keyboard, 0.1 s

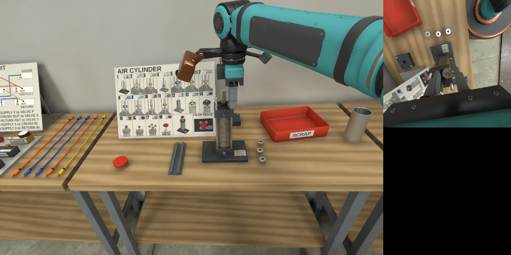R 97 313 595, 0 100 0, -9 0 -100, 32. Base. Camera 539, -5 56 83, 100 9 0

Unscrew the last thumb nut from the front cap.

> s1 e12 z5
